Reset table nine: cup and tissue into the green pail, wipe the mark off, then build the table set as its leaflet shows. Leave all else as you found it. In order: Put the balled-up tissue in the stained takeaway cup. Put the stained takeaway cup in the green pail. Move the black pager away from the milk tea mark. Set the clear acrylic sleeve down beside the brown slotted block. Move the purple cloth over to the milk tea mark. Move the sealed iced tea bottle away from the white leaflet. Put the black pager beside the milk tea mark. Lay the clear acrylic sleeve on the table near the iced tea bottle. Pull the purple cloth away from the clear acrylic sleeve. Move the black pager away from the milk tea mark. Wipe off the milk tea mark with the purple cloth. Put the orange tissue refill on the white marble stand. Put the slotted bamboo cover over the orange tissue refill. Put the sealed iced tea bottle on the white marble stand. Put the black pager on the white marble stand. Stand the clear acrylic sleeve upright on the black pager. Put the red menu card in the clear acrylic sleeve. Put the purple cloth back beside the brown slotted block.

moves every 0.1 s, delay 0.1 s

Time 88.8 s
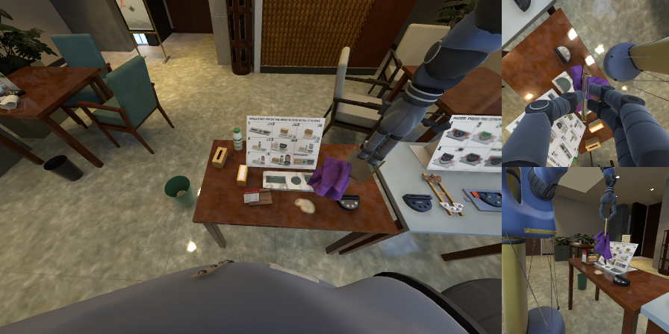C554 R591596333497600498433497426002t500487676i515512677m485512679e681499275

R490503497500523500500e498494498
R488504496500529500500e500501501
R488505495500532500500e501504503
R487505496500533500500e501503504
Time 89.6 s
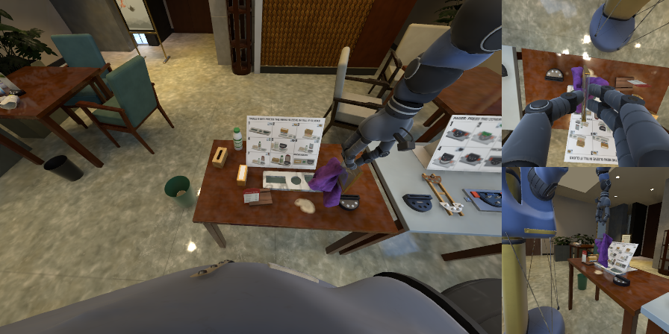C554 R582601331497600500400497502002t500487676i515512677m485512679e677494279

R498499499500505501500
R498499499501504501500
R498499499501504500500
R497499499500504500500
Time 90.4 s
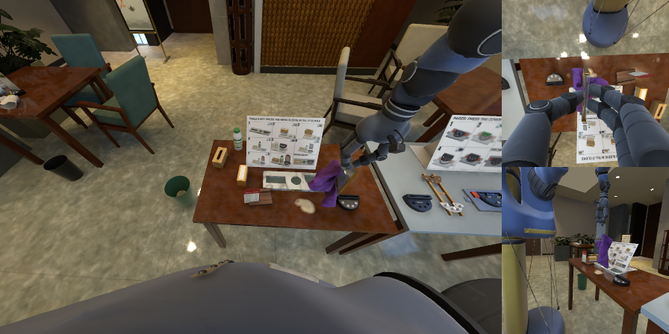C554 R581602330496600501401496515002t500487676i515512677m485512679e677494280

R497499499500504500500
R497499499500504500500
R496500499500504500500e499496497
R493501499e489477496
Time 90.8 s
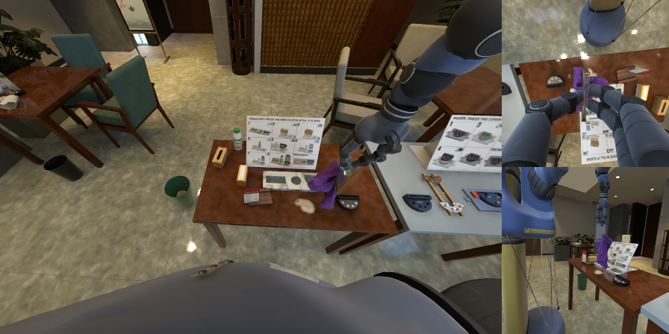C554 R580603330496600501402496522002t500487676i515512677m485512679e677494281

R491500499500502500500e478457493
R494498499500503500500e473447486
R501497499500505500500e473447479
R502500500501514500500e479463485
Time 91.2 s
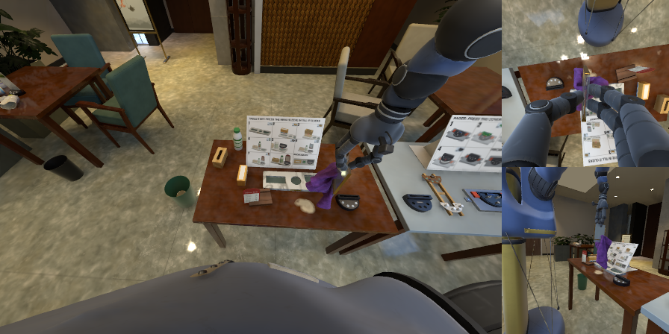C554 R578603330497600500403497525002t500487676i515512677m485512679e667476279

R498505502501522500500e488485500
R497505502500516500500e497499505
R498501501e502503501
Re504504497
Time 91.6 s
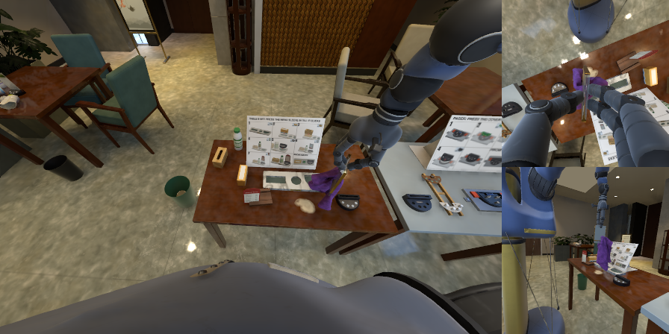C554 R579606332497600501412497547002t500487676i515512677m485512679e660465278

hold
hold
hold
hold
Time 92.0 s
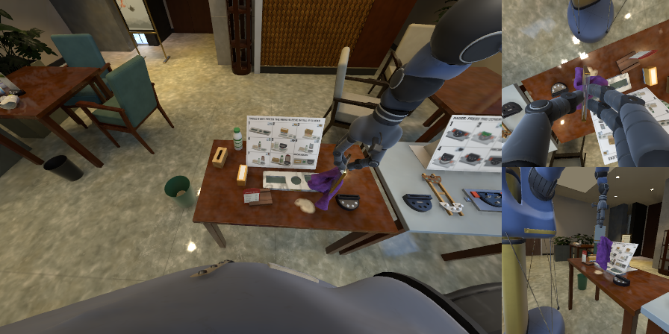C554 R578605331497600501412497547002t500487676i515512677m485512679e660465278

hold
hold
hold
hold
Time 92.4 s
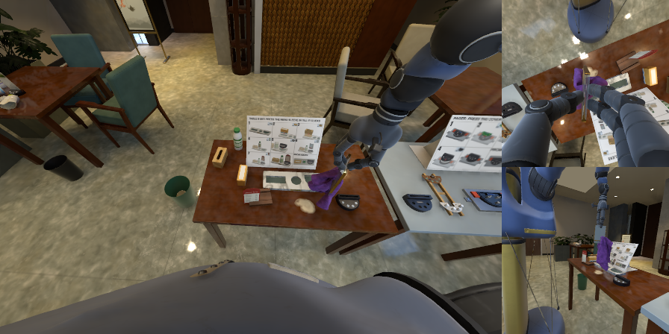C554 R578605331497600501412497547002t500487676i515512677m485512679e660465278

hold
hold
hold
hold
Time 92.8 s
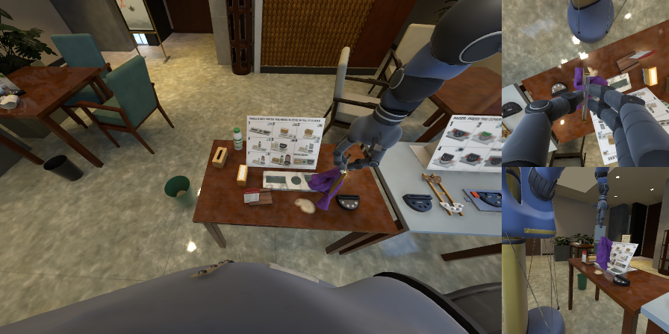C554 R578605331497600501412497546002t500487676i515512677m485512679e660465278

hold
hold
hold
R496507504500508500500e507515511
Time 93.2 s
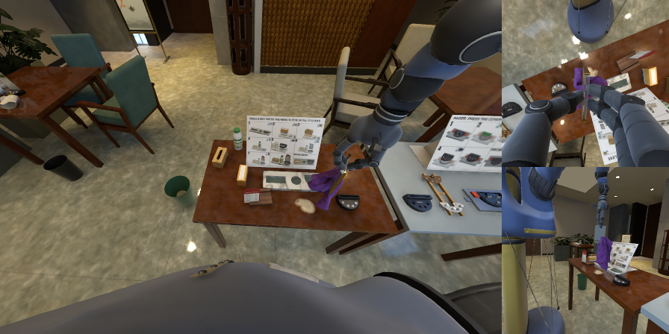C554 R578605331497600501412497546002t500487676i515512677m485512679e660465278

R494517511500515500500e509525524
R493526516501522500500
R493530518501528499500
R494528514501531499500
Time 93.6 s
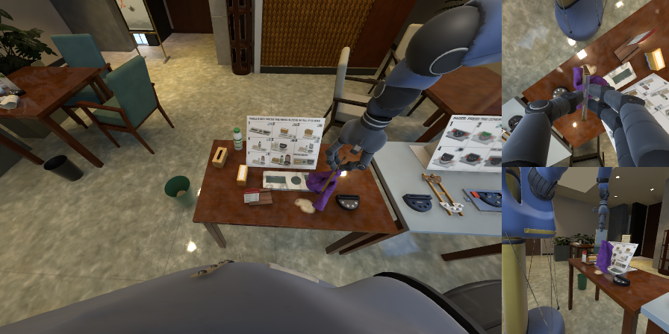C554 R576614337498600502427497568002t500487676i515512677m485512679e660472288

R495523510501531500500e502523523
R496521507501531500500e509531520
R497523506501531500500e506529520
R494525505501525500500e504531522
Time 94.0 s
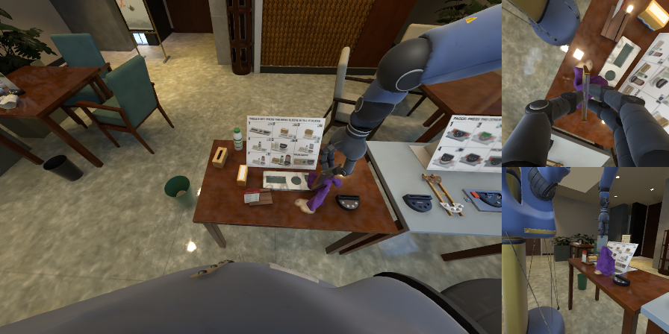C554 R575626342500600503466497594002t500487676i515512677m485512679e659480301

R489526504501517500500e507541524
R486528501501509500500e507546525
R484529499e502544525
R483529497e499542524
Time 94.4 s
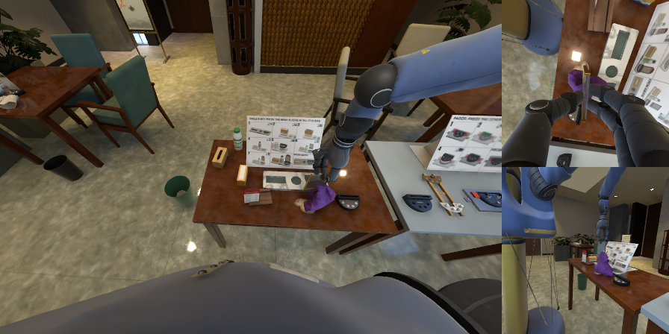C554 R571637344500600503488497599002t500487676i515512677m485512679e659496312

R482530497500500500500e499543523
R481528499e499547522
R479525501e499549520
R478520503e494537519
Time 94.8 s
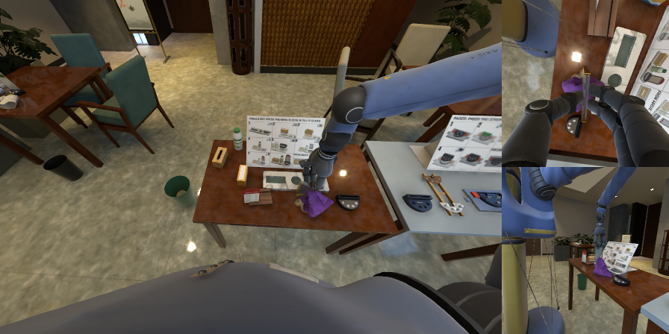C554 R563652343500600503488497599002t500487676i515512677m485512679e657514324

R478514504
R478509505
R477506506
R477504508
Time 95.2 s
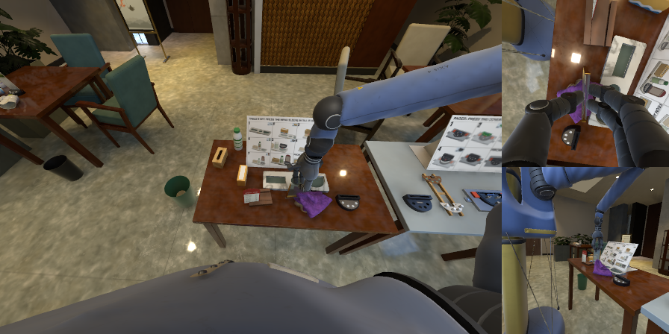C554 R555658345500600503488497599002t500487676i515512677m485512679e650525334

R478503509e481503515
R478503508e482502514
R477502508e482504514
R479502507e485508512
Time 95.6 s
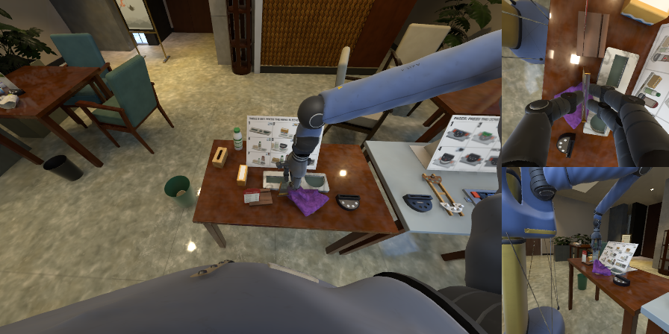C554 R544660350500600503488497599002t500487676i515512677m485512679e640525342

R481502506e495523508
R488501503e504527502
hold
hold
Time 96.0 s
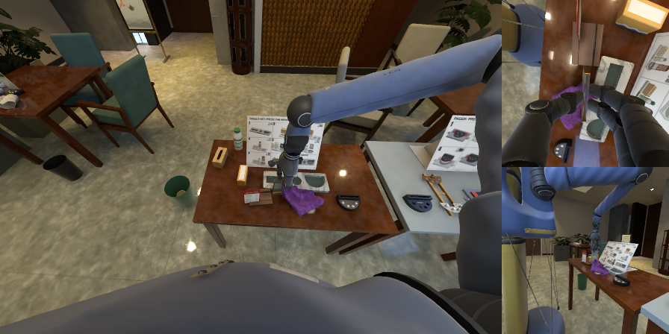C554 R538661352500600503488497599002t500487676i515512677m485512679e636533346

R498498499501500500500
hold
hold
R495500504
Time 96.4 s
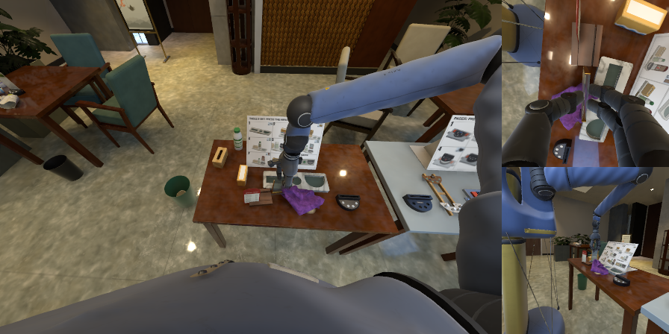C554 R538661352500600504488496599002t500487676i515512677m485512679e636533346

R491500509
R489500511
R489501510
R488502506
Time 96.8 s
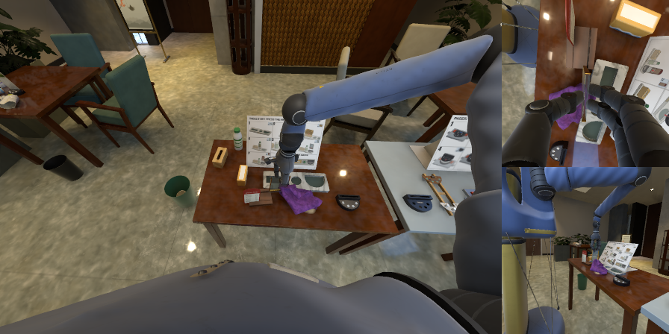C554 R534662356500600504488496599002t500487676i515512677m485512679e633534348

R487502503
R488502500e495519504
R489502499e501528502
Re503522500
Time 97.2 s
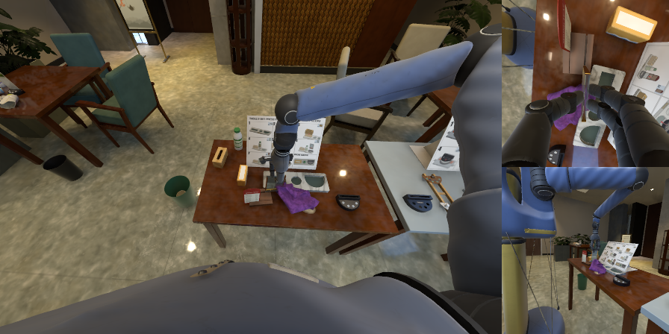C554 R530663358500600503488497599002t500487676i515512677m485512679e629537351

hold
hold
R498498499
R498499499500499500500
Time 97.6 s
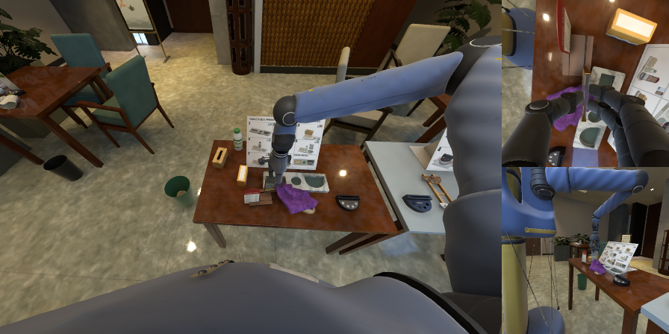C554 R529665358500600504488496599002t500487676i515512677m485512679e629543352

R499500499
R499502499
R499502499
R499502499
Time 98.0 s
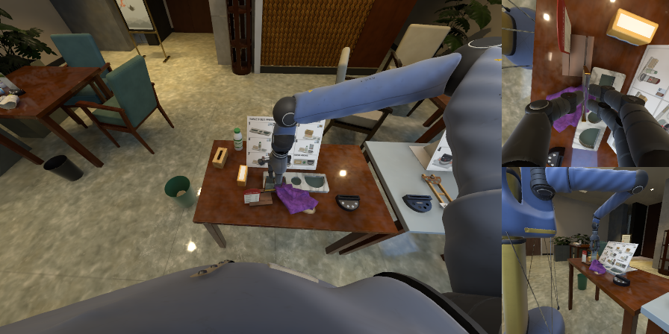C554 R529665358500600503487497599002t500487676i515512677m485512679e629543352

hold
hold
hold
hold
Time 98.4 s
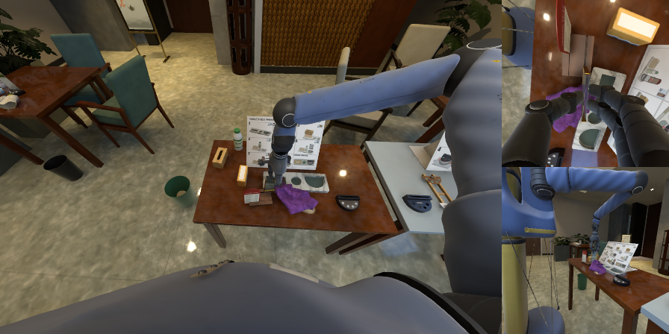C554 R529666358500600503487497599002t500487676i515512677m485512679e629544352

R499499500
R500499500
hold
hold
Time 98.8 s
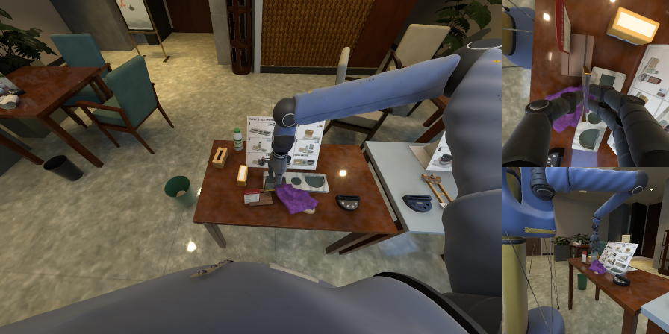C554 R529666358500600503487497599002t500487676i515512677m485512679e629544352

hold
R499502499
R499505499m500479490
R499506499
